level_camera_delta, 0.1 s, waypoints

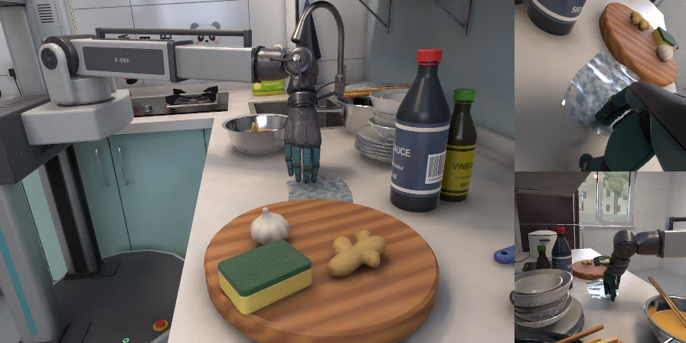R 101 302 766, 0 99 14, -7 14 -99, 50, tips 15 15 122, 21 80 123, 5 81 123, -12 81 120, -28 82 106. Camera 1141, -2 36 93, 100 6 0

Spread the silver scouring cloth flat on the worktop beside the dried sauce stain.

R492503558502498500499t500500500i500500500m499500501r500500500
